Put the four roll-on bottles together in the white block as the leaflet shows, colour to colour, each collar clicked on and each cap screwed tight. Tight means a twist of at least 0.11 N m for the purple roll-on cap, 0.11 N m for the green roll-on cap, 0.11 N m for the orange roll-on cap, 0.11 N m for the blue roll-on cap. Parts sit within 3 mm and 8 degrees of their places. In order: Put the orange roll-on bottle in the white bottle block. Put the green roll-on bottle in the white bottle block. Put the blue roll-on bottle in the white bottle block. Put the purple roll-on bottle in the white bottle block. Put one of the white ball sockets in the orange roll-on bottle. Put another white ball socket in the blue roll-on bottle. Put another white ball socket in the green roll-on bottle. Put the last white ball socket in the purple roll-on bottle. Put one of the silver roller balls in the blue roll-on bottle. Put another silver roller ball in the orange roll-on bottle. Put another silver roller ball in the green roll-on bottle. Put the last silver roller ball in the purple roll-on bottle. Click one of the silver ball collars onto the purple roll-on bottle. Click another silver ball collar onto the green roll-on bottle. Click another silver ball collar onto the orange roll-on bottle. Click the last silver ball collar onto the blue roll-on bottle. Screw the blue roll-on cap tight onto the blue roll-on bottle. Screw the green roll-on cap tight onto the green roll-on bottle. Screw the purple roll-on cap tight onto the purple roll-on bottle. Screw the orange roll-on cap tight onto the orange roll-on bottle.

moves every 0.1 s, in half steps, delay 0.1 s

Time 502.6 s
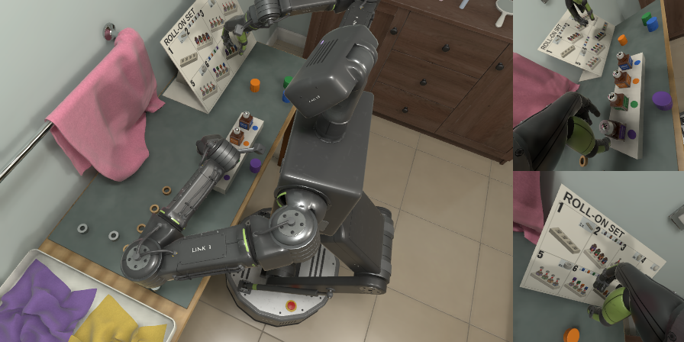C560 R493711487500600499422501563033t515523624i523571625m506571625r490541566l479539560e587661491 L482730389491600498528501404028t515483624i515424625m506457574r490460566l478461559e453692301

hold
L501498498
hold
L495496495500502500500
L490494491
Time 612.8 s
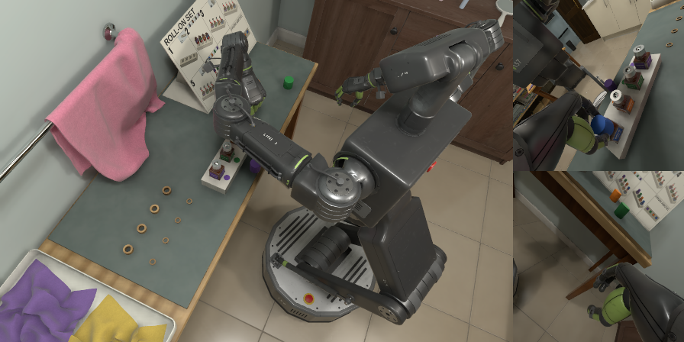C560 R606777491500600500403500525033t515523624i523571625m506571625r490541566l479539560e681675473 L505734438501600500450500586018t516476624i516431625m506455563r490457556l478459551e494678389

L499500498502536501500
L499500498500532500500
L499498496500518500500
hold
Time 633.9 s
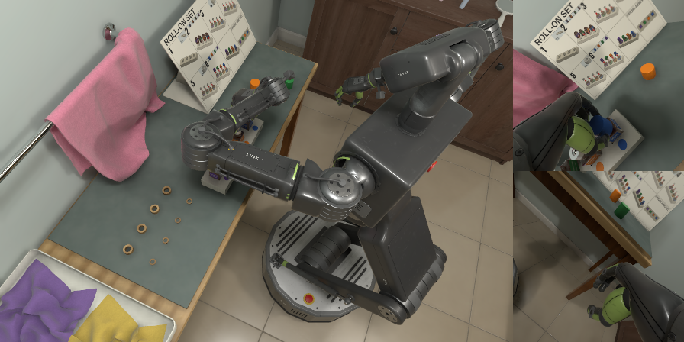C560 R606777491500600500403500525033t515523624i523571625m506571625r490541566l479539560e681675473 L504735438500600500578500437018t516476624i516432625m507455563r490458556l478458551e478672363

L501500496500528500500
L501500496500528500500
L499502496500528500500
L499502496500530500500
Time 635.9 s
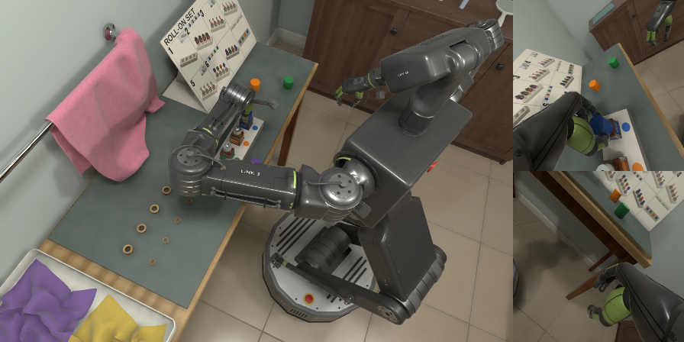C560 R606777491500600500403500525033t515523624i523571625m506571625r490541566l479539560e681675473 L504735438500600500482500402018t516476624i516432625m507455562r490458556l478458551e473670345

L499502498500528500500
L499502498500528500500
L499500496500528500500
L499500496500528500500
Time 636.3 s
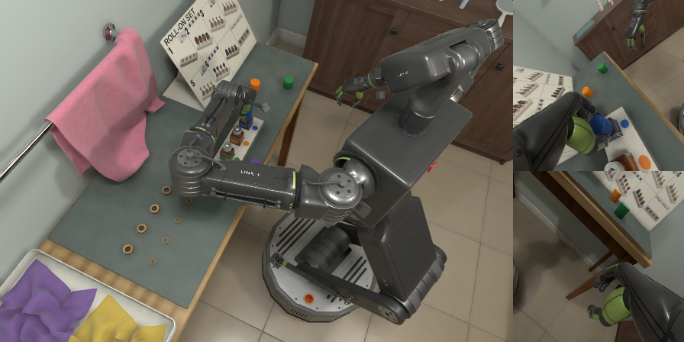C560 R606777491500600500403500525033t515523624i523571625m506571625r490541566l479539560e681675473 L504735438500600500461500408018t516476624i516432625m507455562r490458556l478458551e473671346

L499502498500530500500
L499502498498530499500
L499500496498528499500
L499500498500528500500
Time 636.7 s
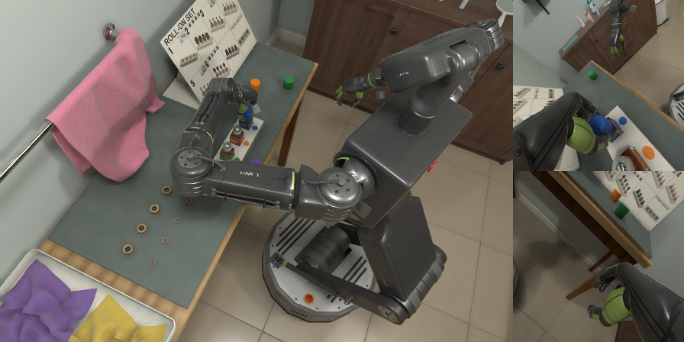C560 R606777491500600500403500525033t515523624i523571625m506571625r490541566l479539560e681675473 L504735438500600500442500419018t516476624i516432625m507455562r490458556l478458551e474675347

L499500498500530500500
L499502496500530500500
L499502496500528500500
L499500498500528500500
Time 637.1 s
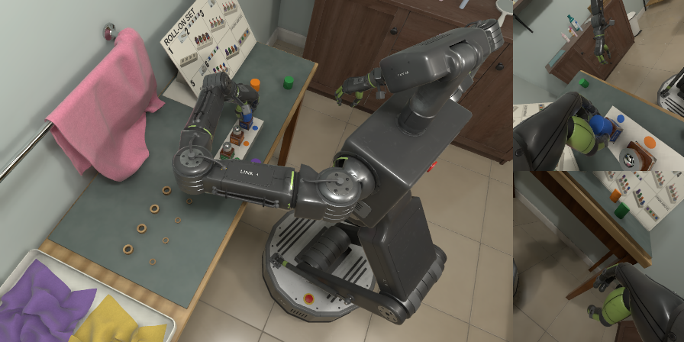C560 R606777491500600500403500525033t515523624i523571625m506571625r490541566l479539560e681675473 L504735438500600500426500433018t516476624i516432625m507455562r490458556l478458551e474678350

L499500498500528500500
L499500498499528502500
L499502498499530502500
L499500498500530500500
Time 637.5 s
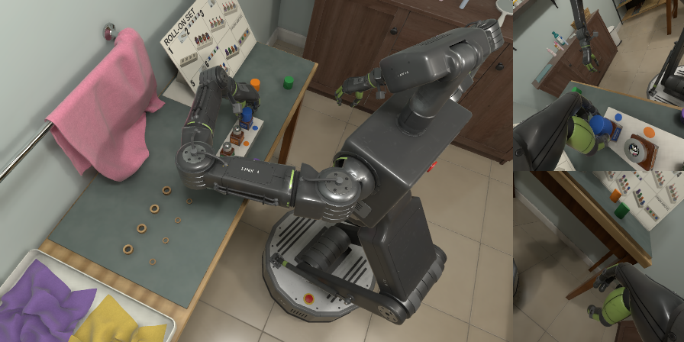C560 R606777491500600500403500525033t515523624i523571625m506571625r490541566l479539560e681675473 L504735438500600500413500451018t516476624i516432625m507455562r490458556l478458551e476680354

L499500498498528499500
L499502498498528501500
L499500498499528502500
L499500498500528500500
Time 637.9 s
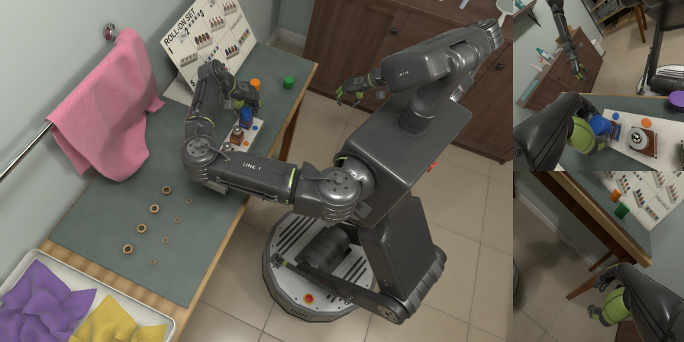C560 R606777491500600500403500525033t515523624i523571625m506571625r490541566l479539560e681675473 L504735438500600500404500471018t516476624i516432625m507455562r490458556l478458551e477681360

L499500498500528500500
L499500498500530500500
L499500498499530502500
L499500498499528502500
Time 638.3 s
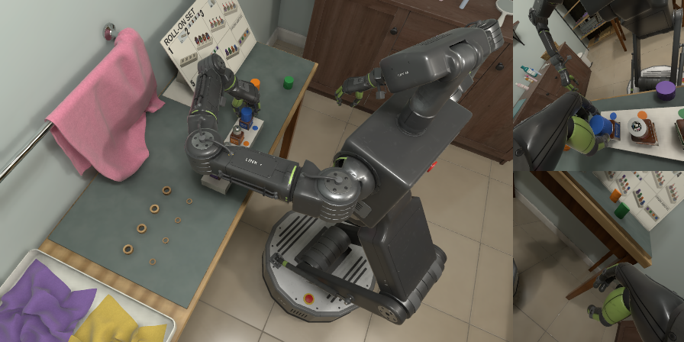C560 R606777491500600500403500525033t515523624i523571625m506571625r490541566l479539560e681675473 L504735438501600500400501492018t516476624i516432625m507455562r490458556l478458551e480682366

L499500498499528502500
L499500498500528500500
L499500498500528500500
L501500498499528502500
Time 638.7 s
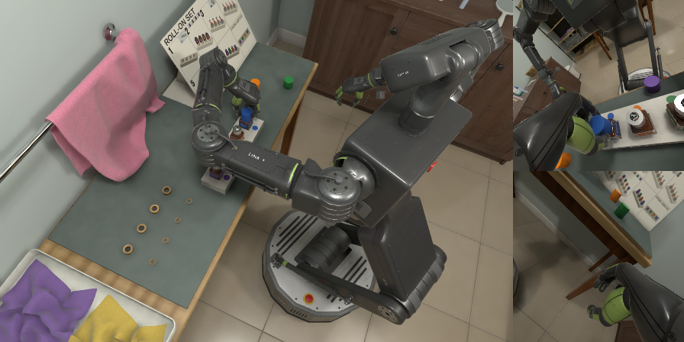C560 R606777491500600500403500525033t515523624i523571625m506571625r490541566l479539560e681675473 L504735438501600500401501513018t516476624i516432625m507455562r490458556l478458551e482682371

L499500498499530502500
L499500498499530502500
L501500498499528502500
L499500498500528500500
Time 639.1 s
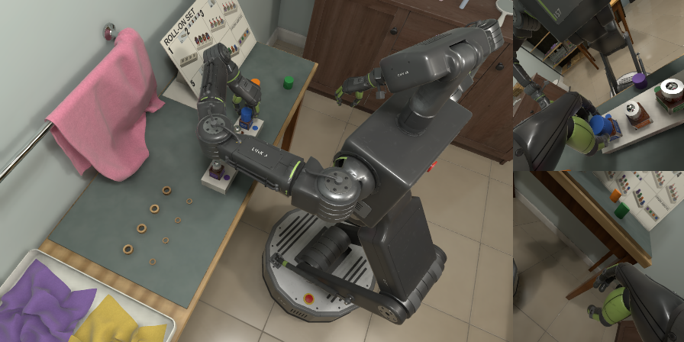C560 R606777491500600500403500525033t515523624i523571625m506571625r490541566l479539560e681675473 L504735438500600500406500535018t516476624i516432625m507455562r490458556l478458551e485682377

L499500498500528500500
L501500498499530502500
L501500498499530502500
L499500498499528502500
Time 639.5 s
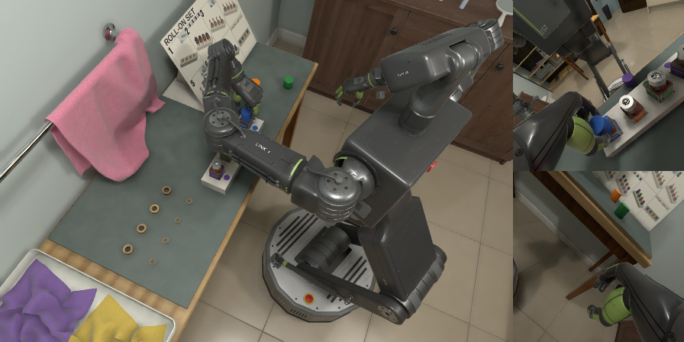C560 R606777491500600500403500525033t515523624i523571625m506571625r490541566l479539560e681675473 L505735438500600500416500554018t516476624i516432625m507455562r490458556l478458551e488682381

L499500498501528502500
L501500498501528502500
L501500498500528500500
L500500500500530500500
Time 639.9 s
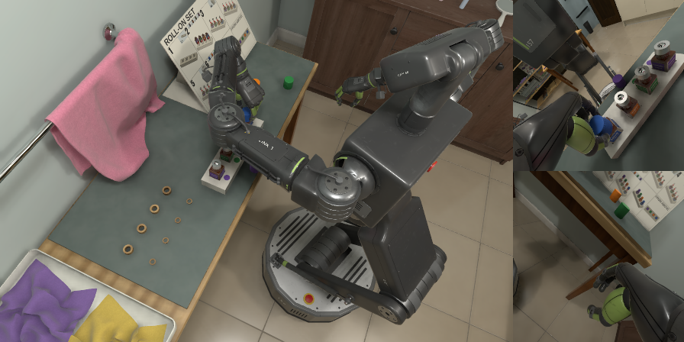C560 R606777491500600500403500525033t515523624i523571625m506571625r490541566l479539560e681675473 L505736438500600500429500570018t516476624i516432625m507455562r490458556l478458551e491681385

L500500500499530502500
L499500498499528502500
L499500498499528502500
L499500498499528502500
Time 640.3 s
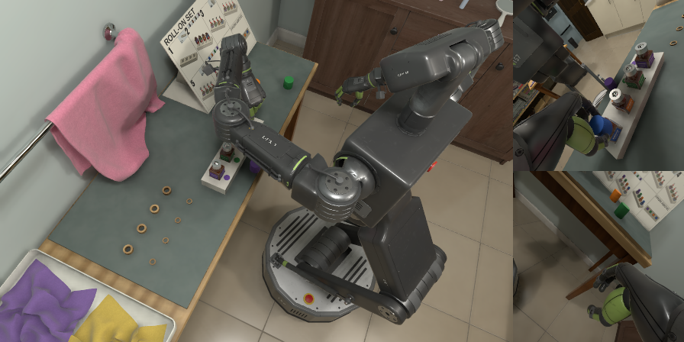C560 R606777491500600500403500525033t515523624i523571625m506571625r490541566l479539560e681675473 L504736438500600500446500584018t516476624i516432625m507455562r490458556l478458551e494681388

L501498498502522501500
L501498498502512501500
hold
hold
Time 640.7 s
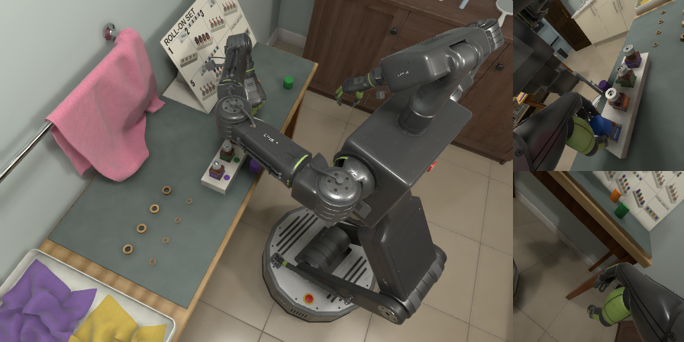C560 R606777491500600500403500525033t515523624i523571625m506571625r490541566l479539560e681675473 L504736438500600500457500591018t516476624i516432625m507455562r490458556l478458551e495680390

L501496498t500490498i501511497r500499500e502486507
L500494500t500497499i500504499
Lt500501500i500499500r500501500
L501494498500494500500t500503500i500497500r500501500
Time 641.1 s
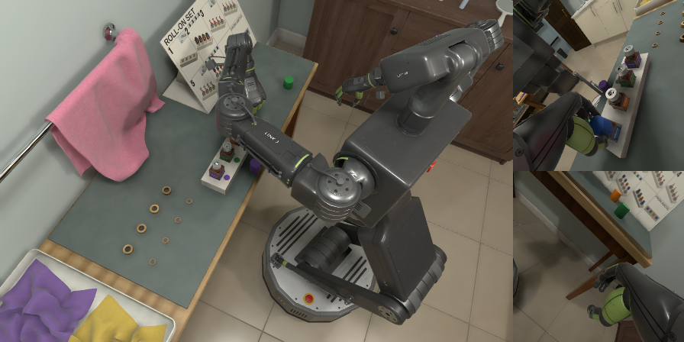C560 R606777491500600500403500525033t515523624i523571625m506571625r490541566l479539560e681675473 L504735438500600500457500591019t516477624i515431625m507455562r490457556l478458551e495678390

L501496496500462500500t500505500i501495500e490490491
L499498496500430500500t499511500i500488500m500501505r500500503l501502502
L497498497500414500500t499508500m500502507r500501504l501503503e465502460
L499500498501410498500i499493500m500502508r500501508l500502505
